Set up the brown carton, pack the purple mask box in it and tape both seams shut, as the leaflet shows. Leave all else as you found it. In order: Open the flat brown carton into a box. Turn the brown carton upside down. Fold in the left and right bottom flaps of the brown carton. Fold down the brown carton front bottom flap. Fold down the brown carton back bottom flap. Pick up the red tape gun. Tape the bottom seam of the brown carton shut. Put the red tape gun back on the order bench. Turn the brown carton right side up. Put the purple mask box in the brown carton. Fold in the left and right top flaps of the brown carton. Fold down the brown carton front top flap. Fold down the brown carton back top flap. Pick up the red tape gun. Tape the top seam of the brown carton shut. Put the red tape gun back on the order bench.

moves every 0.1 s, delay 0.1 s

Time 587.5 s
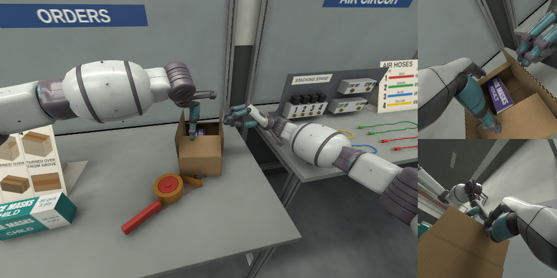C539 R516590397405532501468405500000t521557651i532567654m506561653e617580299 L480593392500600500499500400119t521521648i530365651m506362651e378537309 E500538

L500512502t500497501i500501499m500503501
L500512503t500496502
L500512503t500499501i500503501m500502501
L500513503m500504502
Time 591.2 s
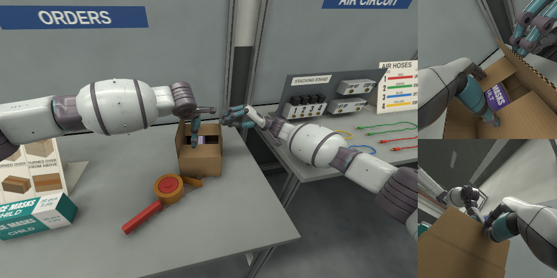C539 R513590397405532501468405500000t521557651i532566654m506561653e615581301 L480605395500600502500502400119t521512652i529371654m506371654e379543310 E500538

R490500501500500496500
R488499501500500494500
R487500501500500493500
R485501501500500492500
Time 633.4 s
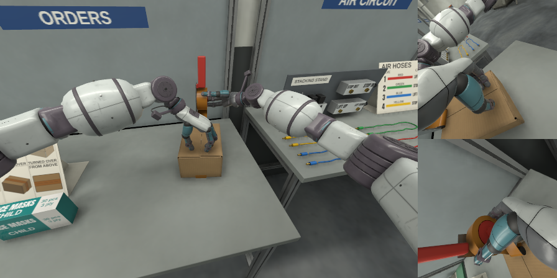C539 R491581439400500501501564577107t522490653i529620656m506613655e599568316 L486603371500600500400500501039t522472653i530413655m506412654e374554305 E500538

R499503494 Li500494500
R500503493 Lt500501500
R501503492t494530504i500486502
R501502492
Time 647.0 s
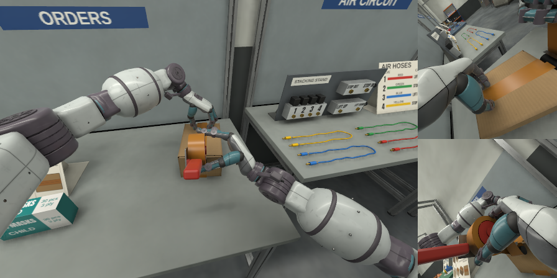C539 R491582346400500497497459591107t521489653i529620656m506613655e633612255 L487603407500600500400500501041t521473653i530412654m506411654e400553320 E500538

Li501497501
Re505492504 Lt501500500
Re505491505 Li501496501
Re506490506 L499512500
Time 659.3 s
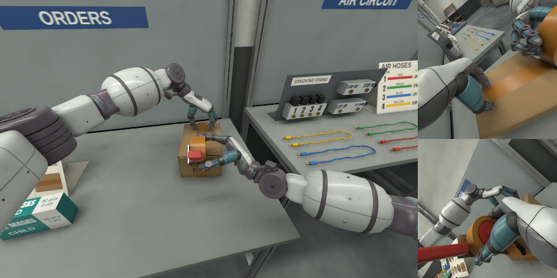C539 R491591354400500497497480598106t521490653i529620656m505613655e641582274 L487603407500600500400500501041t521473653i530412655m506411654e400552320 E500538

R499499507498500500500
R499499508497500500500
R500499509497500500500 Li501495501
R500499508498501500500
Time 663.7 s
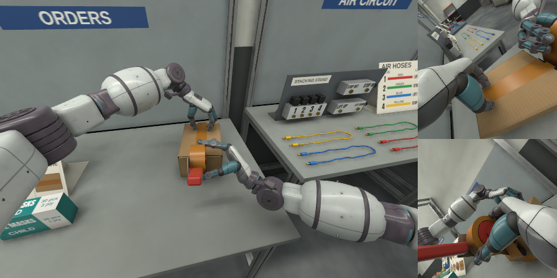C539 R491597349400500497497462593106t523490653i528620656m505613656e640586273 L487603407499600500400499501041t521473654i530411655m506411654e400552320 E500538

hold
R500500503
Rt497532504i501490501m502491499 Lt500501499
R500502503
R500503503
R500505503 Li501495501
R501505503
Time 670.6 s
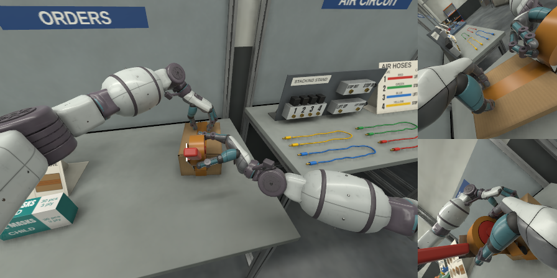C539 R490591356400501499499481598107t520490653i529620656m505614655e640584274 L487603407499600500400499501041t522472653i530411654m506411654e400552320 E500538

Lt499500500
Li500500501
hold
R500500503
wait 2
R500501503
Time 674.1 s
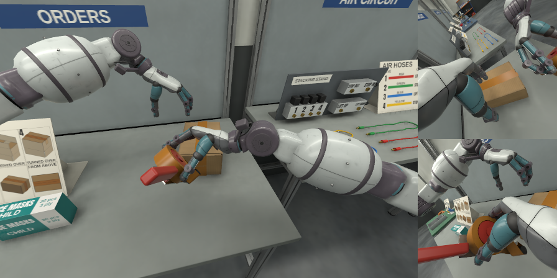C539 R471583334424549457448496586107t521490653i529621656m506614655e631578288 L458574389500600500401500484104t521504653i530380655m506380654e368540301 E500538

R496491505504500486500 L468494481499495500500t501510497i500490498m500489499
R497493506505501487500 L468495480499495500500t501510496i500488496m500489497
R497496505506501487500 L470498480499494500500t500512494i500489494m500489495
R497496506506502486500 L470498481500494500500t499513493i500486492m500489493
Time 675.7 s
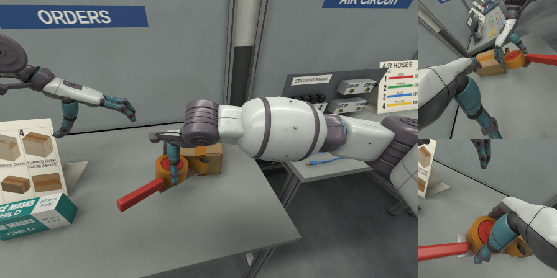C539 R464600343478597490465502593106t523491653i529621656m505614655e603556316 L407572354500600500413500450119t521544630i530340631m506339631e331538249 E500538

R489532498504504489500t499531504e468506513 L479502482500495500500
R490527498504504491500 L481500485500496500500
R490524498504503492500 L484500487499497500500
R492519499503502493500e477503507 L488500490499497500500
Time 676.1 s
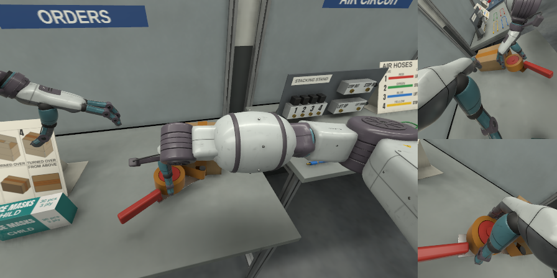C539 R460613342492600497471501596106t521491653i529621656m505614656e590558321 L399572347500600500417500444119t521544630i530340631m506339631e328537237 E500538

R494516499502502495500 L490501492500498500500
R496511499501502497500 L493501494500499500500
R497507498501501497500 L495500496500499500500
R499502499 L498499498
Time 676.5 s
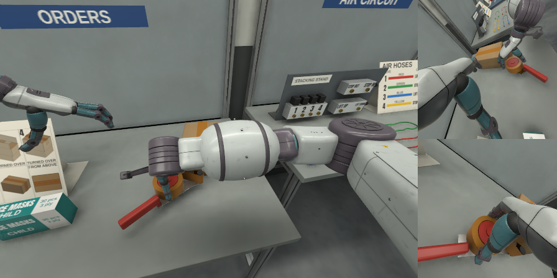C539 R457619342498600500473500596106t521491653i529621656m506614656e582560323 L395573344500600500419500442119t521544630i530340631m506339631e326537231 E500538

R499500500
hold
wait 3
R500498499 L500500499
R500497498
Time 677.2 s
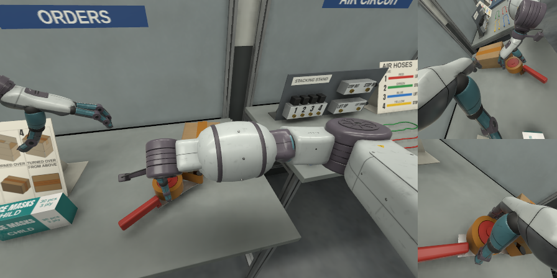C539 R457620342500600501473499596106t521491653i529621656m506614656e581560323 L394572343500600500419500442119t521544630i530340631m506339631e326537230 E500538

R500497498499500500500 L499499499
R500498499
hold
hold
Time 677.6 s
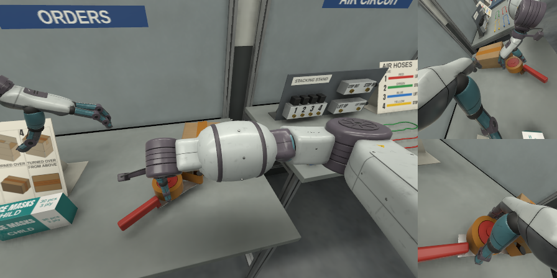C539 R457619342500600500473500596106t521491653i529621656m506614656e581560323 L394572343500600500419500442119t521544630i530340631m506339631e326537230 E500538

hold
R500500500t499531504i500489502
R500502500
R500503499
R500504499e500499500
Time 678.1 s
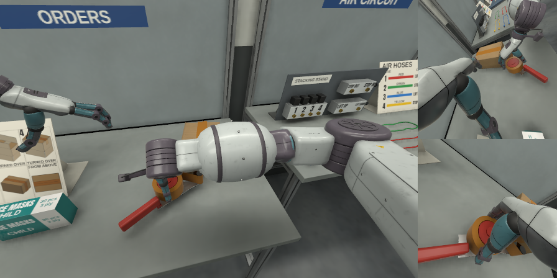C539 R457620342500600500473500596106t520491653i529621656m506615656e581561323 L394572343500600500419500442119t521544630i530340631m506339631e326537230 E500538

R500504500
R500504500
R500505499
R500505500
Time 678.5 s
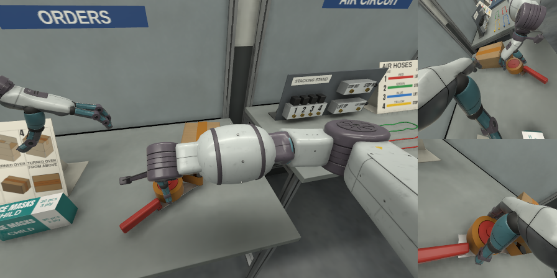C539 R457623342500600500473500596106t520491653i529621656m506615656e580561323 L394573343500600500419500442119t521544630i530340631m506339631e326537230 E500538

R500504500
R500504500
R500504500
R501505500t501530504
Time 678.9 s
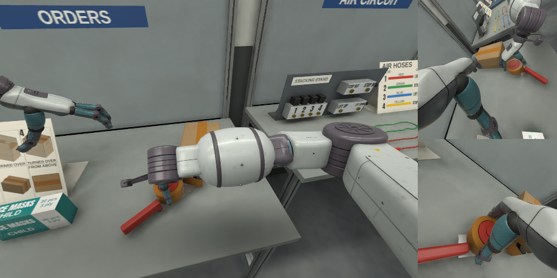C539 R457625342500600500473500596106t520491653i529621656m506615656e580563323 L394572343500600500419500442119t521544630i530340631m506339631e326537230 E500538

R501504499
R500503499
R499502500
R500499500
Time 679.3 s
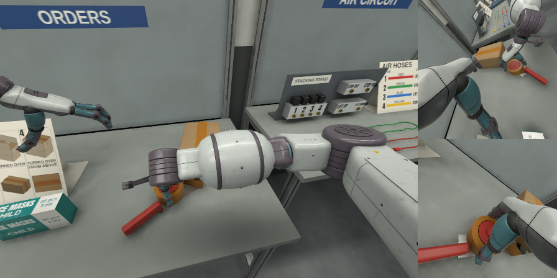C539 R457627342500600500473500596106t520491653i529621656m506615656e580564322 L394572343500600500419500442119t521544630i530340631m506339631e326537230 E500538

hold
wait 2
Rt502530504
hold
hold
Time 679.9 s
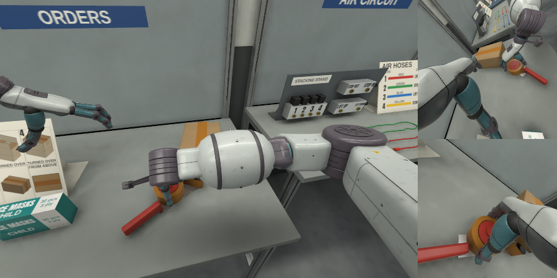C539 R457627342500600500473500596106t520491653i529621656m506615656e581564322 L394572343500600500419500442119t521544630i530340631m506339631e326537230 E500538

hold
R500500499t502529504i499491501
R500502499t501513503i499495501m500495500
R500502500500500500500t500499500i500501500m500500501
Rm500501500
Rt500501500
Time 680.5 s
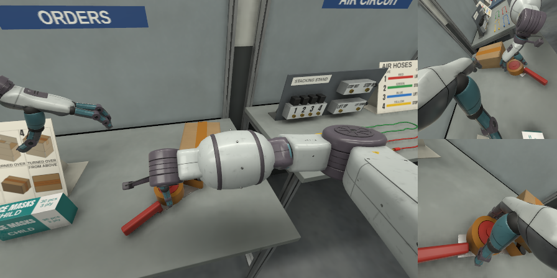C539 R457627342499600500473500596110t521488652i529621656m506615656e581565322 L394572343500600500419500442119t521544630i530340631m506339631e326537230 E500538

R499501500t500500499i500502500m500501500
Rt500500499i500502499m500502500
Rt500494497i500507498m500506500
Rt500492496i500509496m500511499
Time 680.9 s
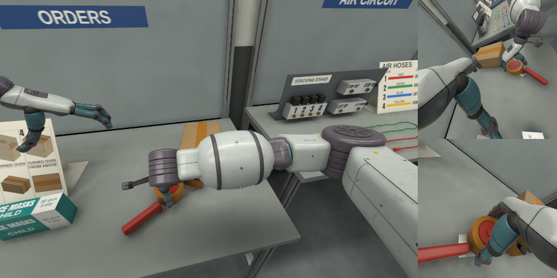C539 R457627342500600500473500596111t521489652i529623656m505617656e580565322 L394572343500600500419500442119t521544630i530340631m506339631e326537230 E500538

Rm500513499
Rt500496499i500504498m500512497
Rt500499500i501508497
Rt501501501
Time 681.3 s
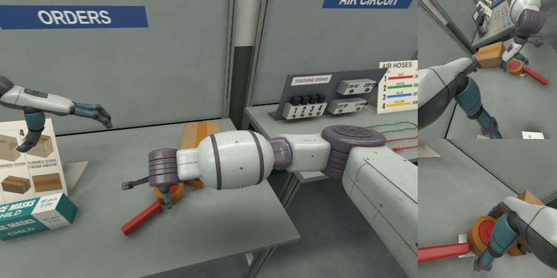C539 R457627342500600500473500596119t521480648i529628654m505632654e580565322 L394572343500600500419500442119t521544630i530340631m506339631e326537230 E500538

Rt501502501
Ri500504498
hold
hold
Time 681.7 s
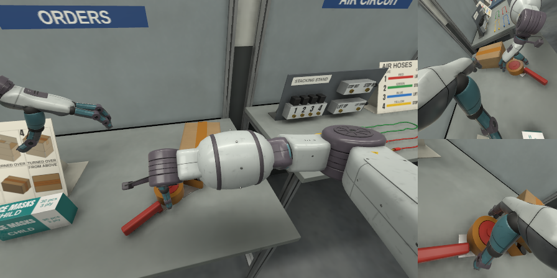C539 R457627342500600500473500596119t522482649i530632653m505634653e580565322 L394572343500600500419500442119t521544630i530340631m506339631e326537230 E500538

Ri500505498
hold
hold
Ri500502498
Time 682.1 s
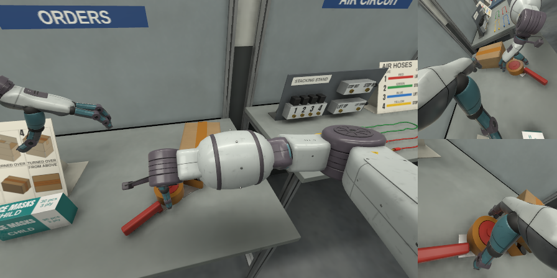C539 R457627342500600500473500596119t522482649i530633652m505634653e580565322 L394572343500600500419500442119t521544630i530340631m506339631e326537230 E500538

R501498500
R501495500
R500491500i500505498
R499488500
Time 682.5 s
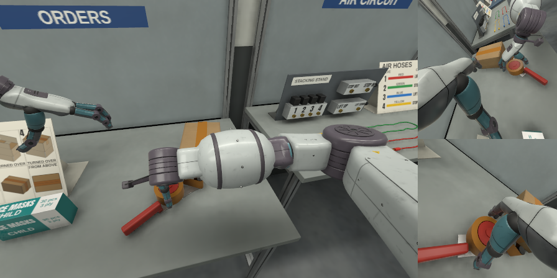C539 R457626342500600500473500596119t522482649i530631653m505634653e581564322 L394572343500600500419500442119t521544630i530340631m506339631e326537230 E500538

R499483499
R499479498i500502498e499486503
R499474497
R500470496
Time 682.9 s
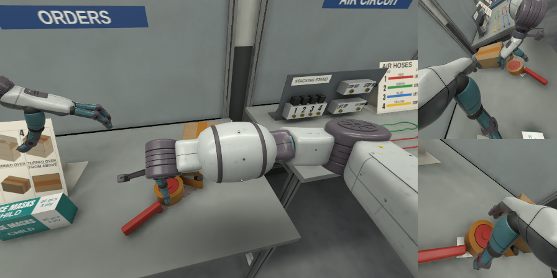C539 R457618341499600500473500596119t522482649i529632652m505634653e580561323 L394573343500600500419500442119t521544630i530340631m506339631e326537230 E500538

R504468494500500501500i501505498
R508464495500500502500e510481500
R514463495499501503500
R518464497498501503500i500505497m500501499
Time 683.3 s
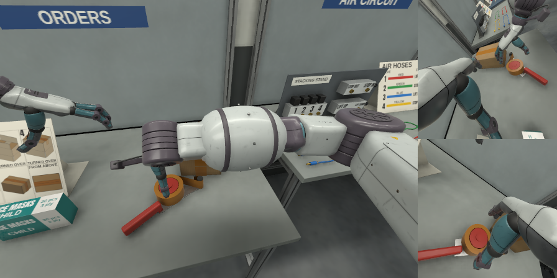C539 R458606339498600500473499596119t522482649i530632653m505634653e583554324 L394573343500600500419500442119t521544630i530340631m506339631e326537230 E500538

R522467497498502504500t500496497i500506496m500504497e527486493
R525469498498502505500t500492495i500509494m500508495
R527472500498502505500t501490494i500512492m500510493
R529475502498502505500t501489494i500507493m500511492e536492484
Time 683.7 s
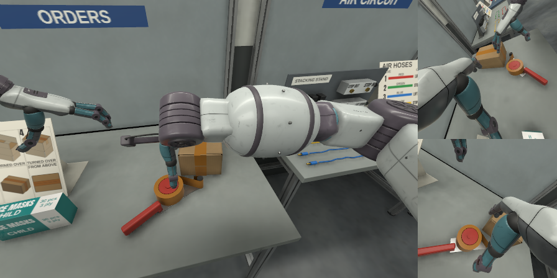C539 R467591338492600498476499597119t522478647i530637651m505638650e594548321 L394572343500600500419500442119t521544630i530340631m506339631e326537230 E500538

R531479503499502505500t497489493i500510491m501511491
R533481505499502505500t499490492i500512490m501511491
R534485506498502505500t499489489i500514488m500510490e539498478
R535485508498502506500t501492491i500511490m500508492
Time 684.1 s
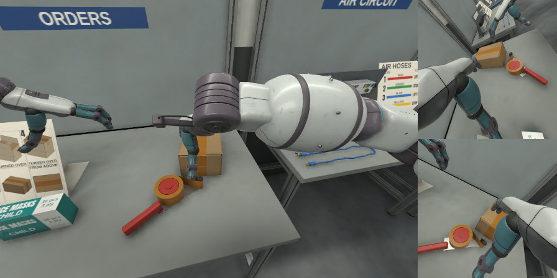C539 R479583339484599497478499598119t521464639i530649640m506652639e609547314 L394573343500600500419500442119t521544630i530340631m506339631e326537230 E500538

R535488508499502505500i500506494m500505495
R536490509499502505500
R536493511499502505500t500499499e536500470
R537495512499502505500
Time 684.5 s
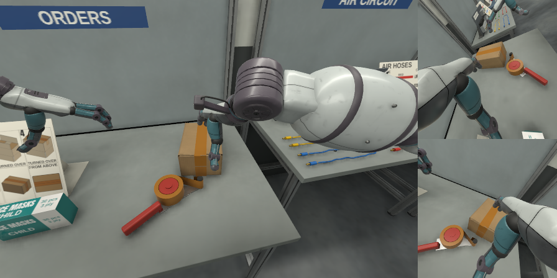C539 R496576343475597496482499598119t521456631i530660630m506660631e625546303 L394573343500600500419500442119t521544630i530340631m506339631e326537230 E500538

R538497513499502505500
R540499513499503505500
R540499514499503505500e530501466
R539501514499502505500
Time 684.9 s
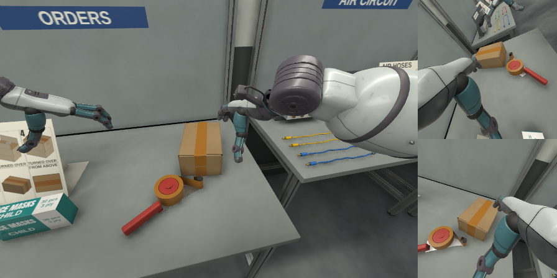C539 R512575349468595496485499599119t521456630i530660630m506660631e639548289 L394573343500600500419500442119t521544630i530340631m506339631e326537230 E500538

R537500514499502505500
R534501513500502504500
R529502511500502504500
R525502509499502503500e513497480
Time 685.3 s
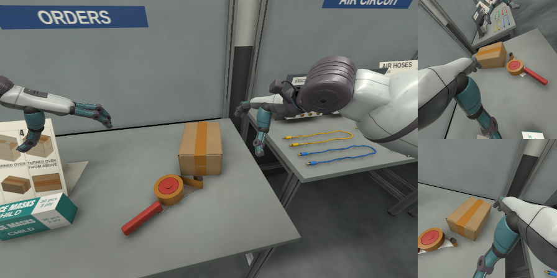C539 R527575354462592496488499599119t521456630i530660630m506660631e649548276 L394572343500600500419500442119t521544630i530340631m506339631e326537230 E500538

R520500508499502503500
R516500506
R511501504
R506500503500500501500
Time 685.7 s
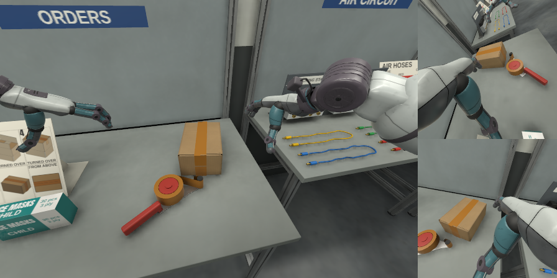C539 R535575357459591496490500599119t521456630i530660630m506660631e654547269 L394572343500600500419500442119t521544630i530340631m506339631e326537230 E500538

hold
R501500500
hold
hold
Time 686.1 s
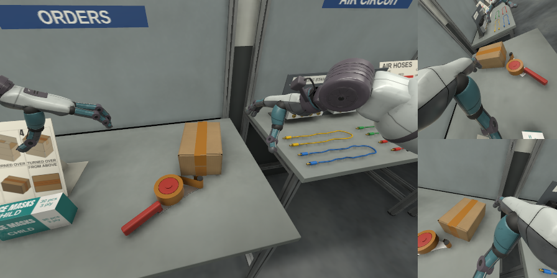C539 R536575358458591496490500599119t521456630i530660630m506660631e655547267 L394572343500600500419500442119t521544630i530340631m506339631e326537230 E500538

hold
hold
hold
hold
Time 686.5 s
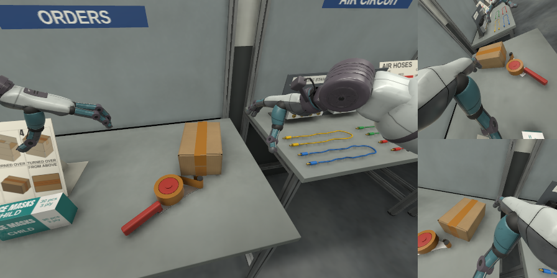C539 R536575358458591496490500599119t521456630i530660630m506660631e655547267 L394572343500600500419500442119t521544630i530340631m506339631e326537230 E500538

hold
hold
hold
hold
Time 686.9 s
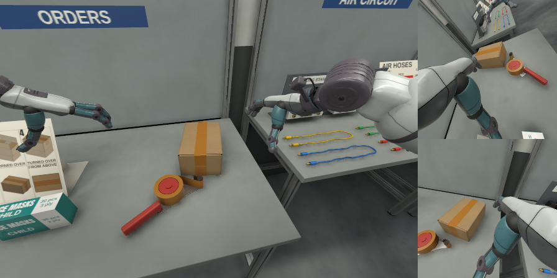C539 R536575358458591496490500599119t521456630i530660630m506660631e655547267 L394572343500600500419500442119t521544630i530340631m506339631e326537230 E500538

done
